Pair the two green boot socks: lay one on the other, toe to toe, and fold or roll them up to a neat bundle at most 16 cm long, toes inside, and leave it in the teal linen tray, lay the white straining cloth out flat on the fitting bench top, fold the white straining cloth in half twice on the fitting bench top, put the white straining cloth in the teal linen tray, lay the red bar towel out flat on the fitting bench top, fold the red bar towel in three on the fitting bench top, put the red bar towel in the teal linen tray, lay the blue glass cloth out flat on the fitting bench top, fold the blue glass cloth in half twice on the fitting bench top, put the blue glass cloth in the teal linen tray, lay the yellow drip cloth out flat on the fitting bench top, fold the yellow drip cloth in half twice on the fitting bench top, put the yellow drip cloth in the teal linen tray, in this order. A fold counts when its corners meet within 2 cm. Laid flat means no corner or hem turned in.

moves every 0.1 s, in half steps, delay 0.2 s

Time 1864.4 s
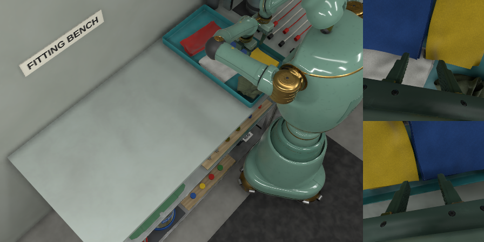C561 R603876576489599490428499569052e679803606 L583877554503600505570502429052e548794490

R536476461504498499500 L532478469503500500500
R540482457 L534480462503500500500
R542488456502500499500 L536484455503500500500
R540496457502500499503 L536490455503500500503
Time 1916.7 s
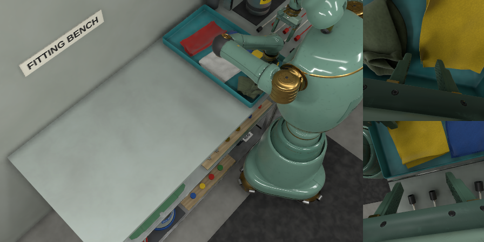C561 R629861570478595477428500569080e714797603 L607884529497600494571507570045e555799498

L507504492501496502497
L508504491503494500491
L509506488502490499500
L509508486503486498494
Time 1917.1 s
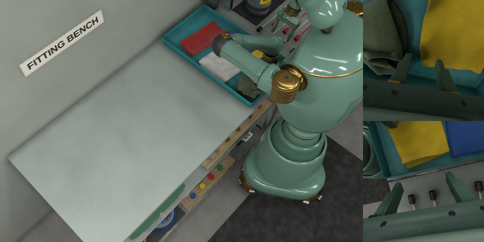C561 R629861570478595477428500569080e714797603 L608884528497600494570506571036e555799498

L511510484503484498500
L510508487503484498500
L509506488503488498500
L507504490503492500500
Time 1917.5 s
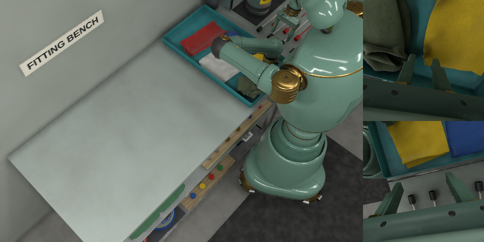C561 R629861570478595477428500569080e714797603 L609885526499600496562504578030e554800497

hold
L506502495500498500503
L505502496500500500503
L505502496500500500495
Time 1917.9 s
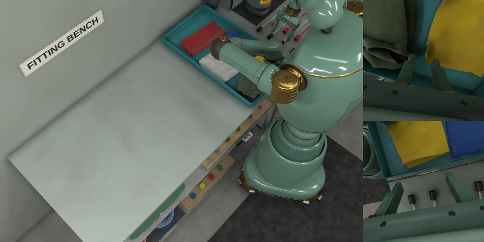C561 R629861570478595477428500569080e714797603 L609886525500600498558502581031e553801496

hold
hold
L507506500498500501497
L508510501498500501494
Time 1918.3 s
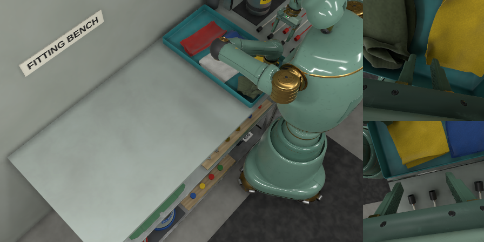C561 R629861570478595477428500569080e714797603 L609886525501600498558501582028e553801495

L508512501
L506512501501500502497
L506512501
L506512501
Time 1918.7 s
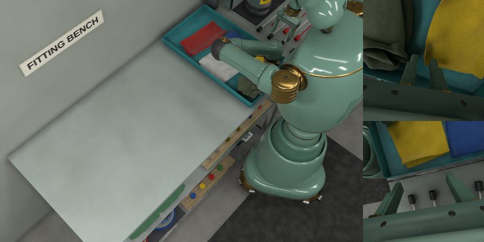C561 R629861570478595477428500569080e714797603 L610888525500600497558502582019e554802496

L504512499
L506510498
L505508496
L505504496500500500503
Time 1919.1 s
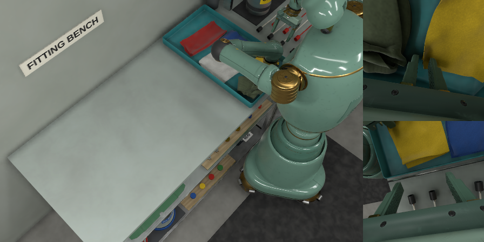C561 R629861570478595477428500569080e714797603 L610890526500600498558502582019e554804496

hold
L506500498500500500495
Le487518482
hold
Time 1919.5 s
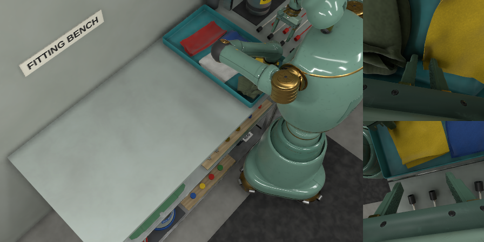C561 R629861570478595477428500569080e714797603 L610891526500600498558502582022e554805496

hold
hold
L503502498498500501497
hold
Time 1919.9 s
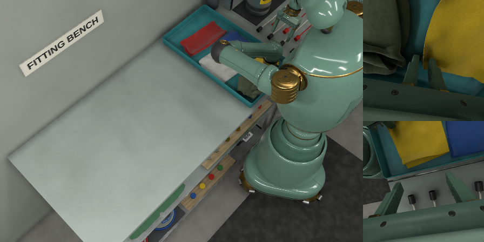C561 R629861570478595477428500569080e714797603 L610891526501600498558501582017e554806496

L505500496501500502497
hold
L505502496500500500497
hold
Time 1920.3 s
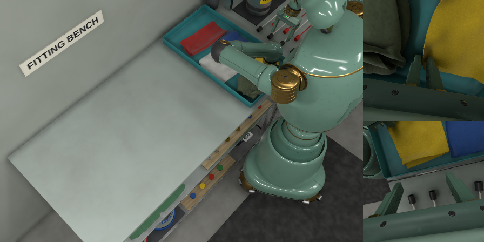C561 R629861570478595477428500569080e714797603 L610891526500600498558501582011e554806496

L505502496498500501497
hold
hold
hold
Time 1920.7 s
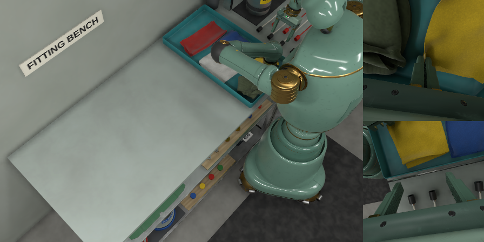C561 R629861570478595477428500569080e714797603 L610891526500600497558502582002e554806496

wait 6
L506494498506502498500
L509486498511502494500
L508486497512502493500
L506488495512500493500
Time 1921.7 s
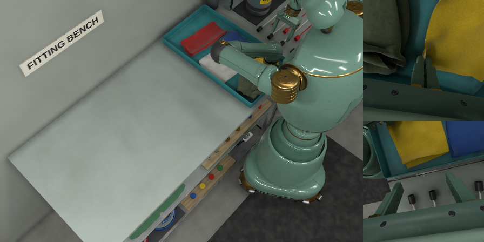C561 R629861570478595477428500569080e714797603 L610890526502600500558499581002e554806495

L506492495
L508498497502500499500
hold
hold
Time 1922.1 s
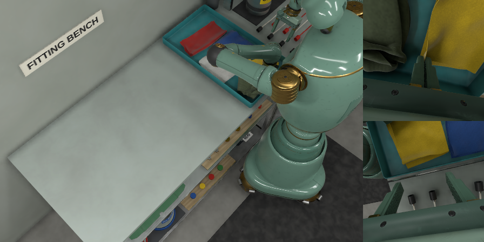C561 R629861570478595477428500569080e714797603 L610887526506600507558491581002e550806491

hold
hold
hold
hold
L505502494
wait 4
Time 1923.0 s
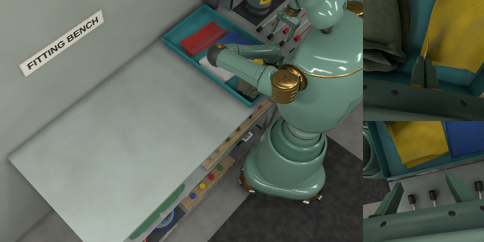C561 R629861570478595477428500569080e714797603 L611887526506600507558491581002e550806491

L505500496
hold
hold
hold
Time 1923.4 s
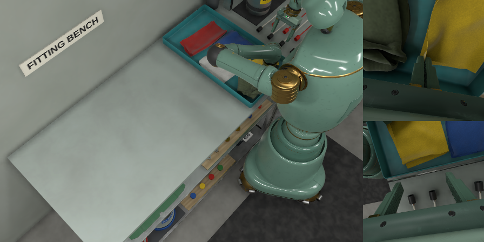C561 R629861570478595477428500569080e714797603 L611887526506600507558491581002e550806491

L509496498497504490500
L510490500493508480500
L510488500490508477500
L510488500490508477500
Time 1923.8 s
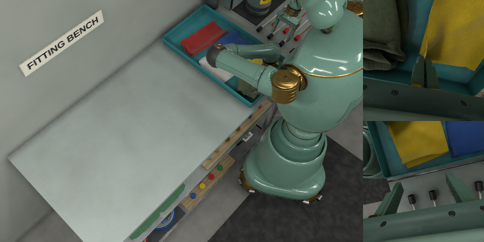C561 R629861570478595477428500569080e714797603 L611886526512599505559489580002e549806490

L510488500490508477500
L510490500492508479500
L512496499495504486500
L513502498501502494500
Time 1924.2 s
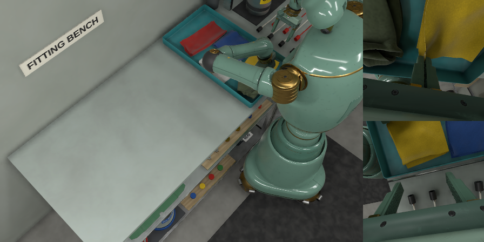C561 R629861570478595477428500569080e714797603 L612883527529596497561484577002e545807485

L513504498503500498500
L512506496
L509504496502500499500
hold
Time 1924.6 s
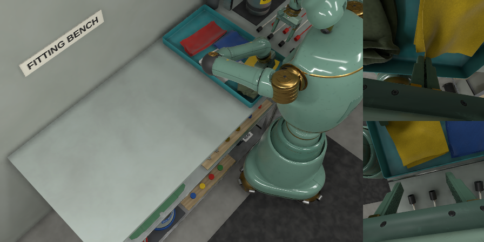C561 R629861570478595477428500569080e714797603 L614883527534594497561480576002e544809483

L505502496
L505502496500500503500
hold
hold
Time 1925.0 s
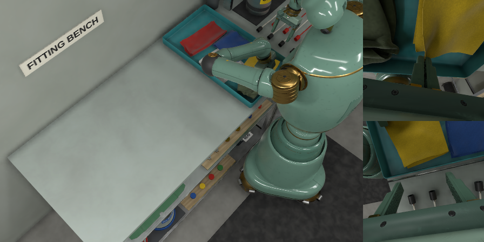C561 R629861570478595477428500569080e714797603 L615883527535594497561479576002e544810482

L504510495
L504516495
L502518493
L504516492
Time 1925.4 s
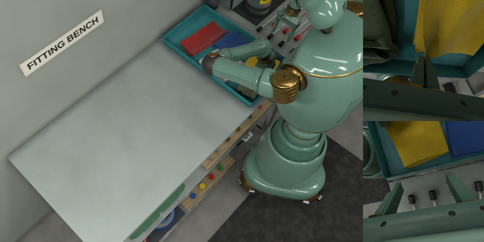C561 R629861570478595477428500569080e714797603 L615884527535594497561480576002e544810483

L504516492500500503500
L502514493
L501512494
L501512494
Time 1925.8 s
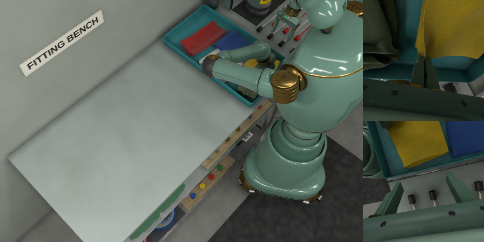C561 R629861570478595477428500569080e714797603 L615887526534594497561480576002e545812482

L501512494
L501512494
L501510494
L501510494
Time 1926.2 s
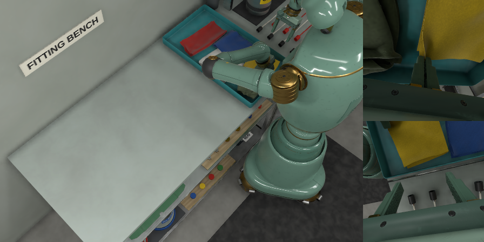C561 R629861570478595477428500569080e714797603 L614889526534594497561480576002e545814481

hold
hold
hold
L504502495498500501505
L502502493497500502508
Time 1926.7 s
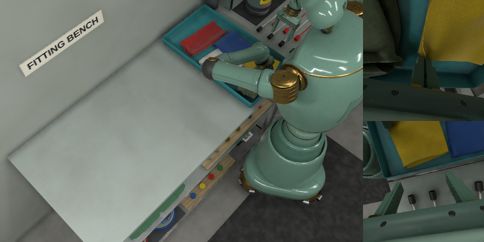C561 R629861570478595477428500569080e714797603 L613890526534594497561480576002e545815481

L502502493
L502502493496500505503
L500502493
L500502493497502502504
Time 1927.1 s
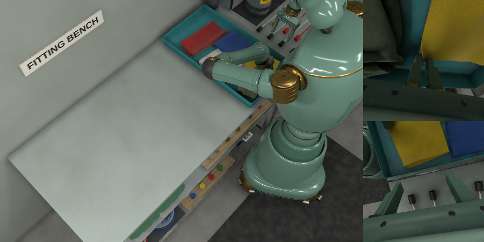C561 R629861570478595477428500569080e714797603 L613890525534594496561481577009e545814481

L500502493494502505500
L500502493492500506503
L497500492493500508500
L497500492493500508500
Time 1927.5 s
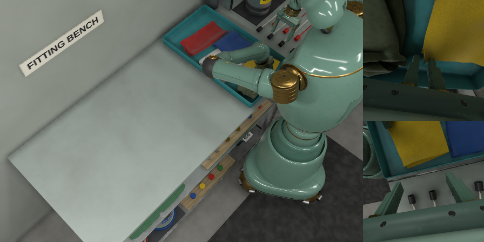C561 R629861570478595477428500569080e714797603 L612890524532595493562485577016e545813482

L500496493495500506500
L499494496496502505503
L499492496498502507500
L500492497498502507508
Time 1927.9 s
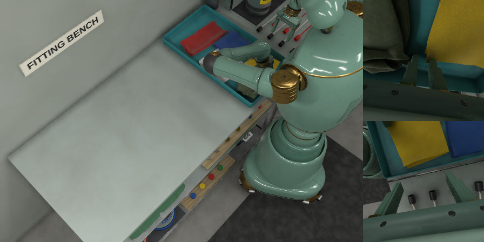C561 R629861570478595477428500569080e714797603 L611889523528595489562491578019e546810485

L502490499498506507500
L501488502499508508507
L501488502499510508500
L503488500497510510507
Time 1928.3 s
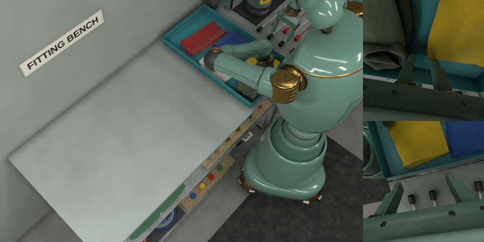C561 R629861570478595477428500569080e714797603 L610887523524596486565495576030e547807487

L504488502497508510500
L505488504499508508500
L504492502
hold
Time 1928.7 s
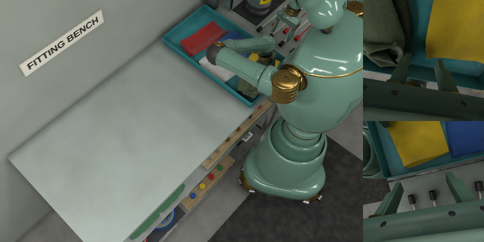C561 R629861570478595477428500569080e714797603 L610884524517597484570500572044e549803491

hold
hold
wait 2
L503502498500502500505
L503498498501506502500
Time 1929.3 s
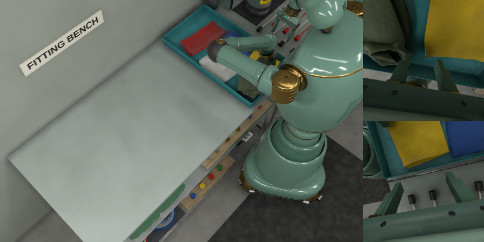C561 R629861570478595477428500569080e714797603 L610883525515597483571501570044e550801493

L503492500502512503500
L501486502504520505500
L498482504505526504500
L496482505505530504500
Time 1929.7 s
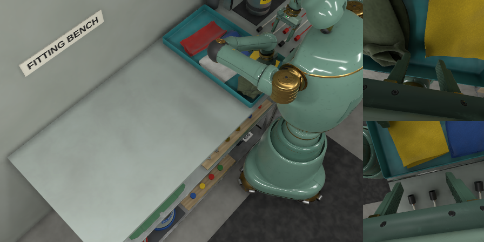C561 R629861570478595477428500569080e714797603 L610882525514598483574501567049e550800493

L495480504506532505505
L495480504508532504500
L495482504508534504504
L494486505506534505500
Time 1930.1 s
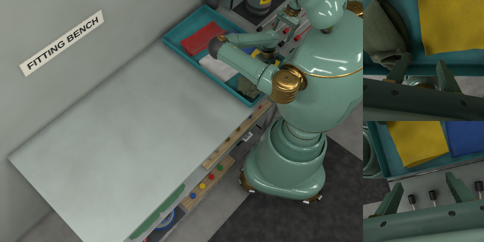C561 R629861570478595477428500569080e714797603 L608878526508599485587501549055e551797494

L495488504506534505503e488518487
L498492504508532504500
L496494505508532501503
L496492505508534501500
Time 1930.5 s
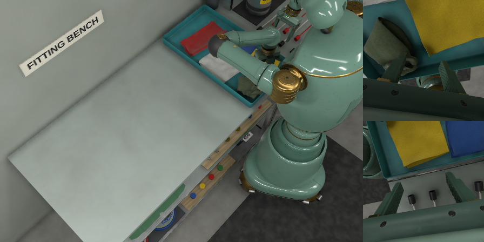C561 R629861570478595477428500569080e714797603 L606874528502599489597501526062e550795494

L498494504507534500503
L499494506509534498500
L498494507509532498504
L498496507509532498500
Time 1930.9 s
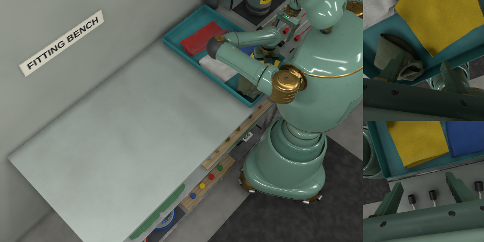C561 R629861570478595477428500569080e714797603 L604872529500600495600500501068e549796492

L496496505509532498503
L497496502509534498500
L498496504509534498503
L496496505509534498500
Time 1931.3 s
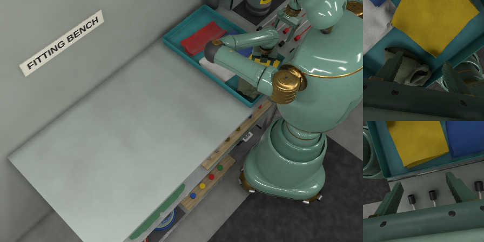C561 R629861570478595477428500569080e714797603 L602871531501600502597499476075e546798488

L495498504509532498504
L495498504509532498500
L497498502508532497500
L498500504508530497500
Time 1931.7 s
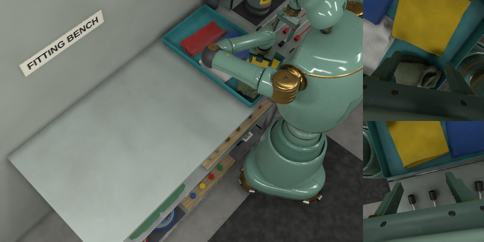C561 R629861570478595477428500569080e714797603 L600870532504600508588500452082e543801484

L498500504507526500503e491536472
L501500502506522501500
L502500503504516499500
hold
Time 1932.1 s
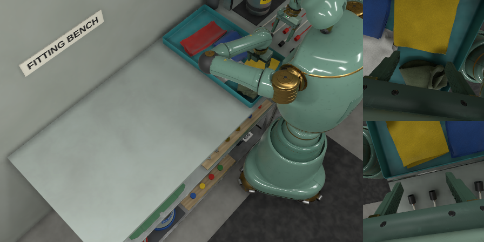C561 R629861570478595477428500569080e714797603 L599870534509599512575501434085e541804479

hold
hold
hold
hold
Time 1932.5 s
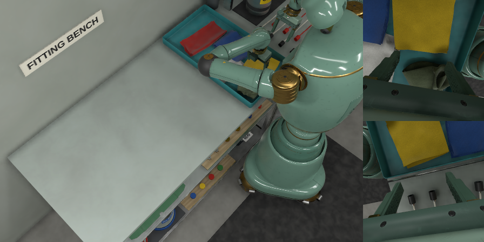C561 R629861570478595477428500569080e714797603 L598870534510599513570502429085e540806478

L509504498498500501493
L514510499498500504477
L522516499496500505500
L529520498495500506460
L532526499494500505460
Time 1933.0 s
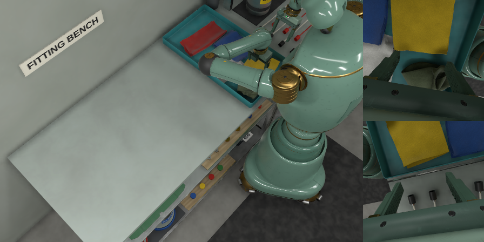C561 R629861570478595477428500569080e714797603 L600871535509599512570502429085e541806479

L530530497494500505460
L531532494493500508460
L532530493493500508469
L530530493493500508500
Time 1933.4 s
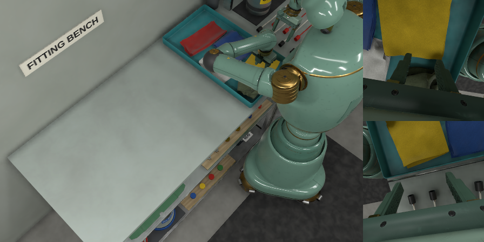C561 R629861570478595477428500569080e714797603 L605877535505600508570502429030e546808486

L526532491495500506495
L523530488495500506500
L521526484495500506500
L518520487495500504500
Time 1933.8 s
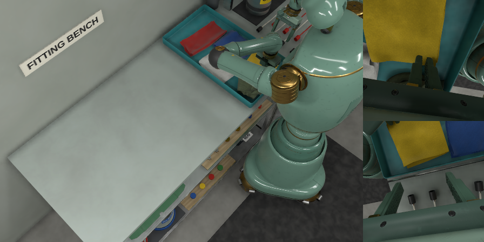C561 R629861570478595477428500569080e714797603 L610883533500600503570502429007e552811492

L512516489497500502500
L508508491
L506502495500500503503
L506500498500500500503
